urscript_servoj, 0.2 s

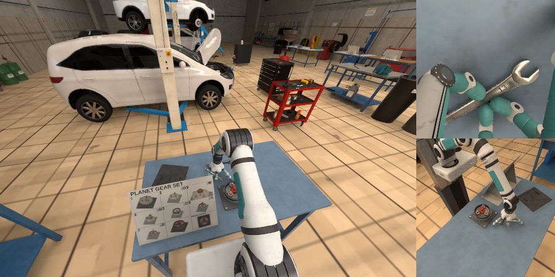R joints 5 57 86 2 40 -135, 641 -39 0, -5 3 -100, -63 78 5, 11, tips 0 -14 132, 110 -36 131, 7 11 132, -8 11 132, -112 -37 130. Torso joints 805. Base. Camera 27 167 883, 76 -18 -63, -23 -97 0
servoj([0.0792, 0.9974, 1.4961, 0.0393, 0.6949, -2.3613])
rq_move(237)
set_thumb([0.000, -0.014, 0.132])
set_index([0.110, -0.036, 0.131])
set_middle([0.007, 0.011, 0.132])
set_ring([-0.008, 0.011, 0.132])
set_little([-0.112, -0.037, 0.130])
set_torso([0.805])
set_base([0.000, 0.000, 0.0000])

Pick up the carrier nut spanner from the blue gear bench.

servoj([0.0785, 0.9830, 1.5033, 0.0352, 0.7051, -2.3568])
rq_move(255)
set_thumb([0.000, -0.011, 0.130])
set_index([0.104, -0.034, 0.136])
set_middle([0.006, 0.009, 0.131])
set_ring([-0.007, 0.010, 0.131])
set_little([-0.108, -0.035, 0.134])
